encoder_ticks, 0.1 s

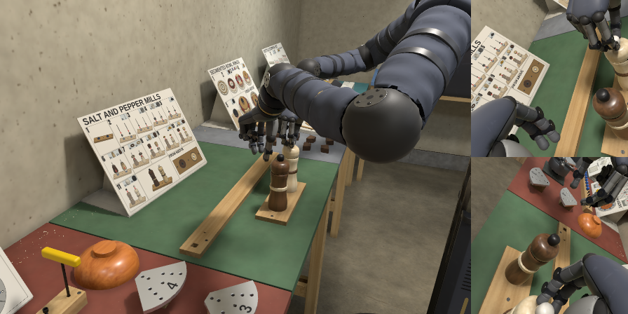R joints 45 38 -73 111 62 -54 -15, 405 -29 174, 1 0 -100, 18 98 0, 9, tips 16 35 124, 24 60 125, 6 58 124, -10 40 62, -21 40 55. L joints 22 65 -43 128 53 -54 12, 413 202 225, 0 0 -100, -74 68 0, 31, tips 15 -24 125, 24 -69 125, 6 -70 125, -10 -41 66, -22 -39 60. Torso joints 884. Base. Camera 119 1014 579, 38 -84 -39, -91 -41 2
2565,2484,1217,3316,2758,1432,1881,9,16,35,124,24,60,125,6,58,124,-10,40,62,-21,40,55,2297,2783,1558,3504,2654,1434,2180,31,15,-24,125,24,-69,125,6,-70,125,-10,-41,66,-22,-39,60,884,0,0,2048

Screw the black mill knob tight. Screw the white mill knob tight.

2511,2483,1246,3367,2581,1402,2119,0,18,62,112,21,44,118,6,47,118,-10,40,59,-21,40,54,2297,2784,1559,3505,2654,1434,2180,30,15,-24,125,25,-70,125,6,-70,125,-10,-40,66,-21,-39,60,884,0,0,2048
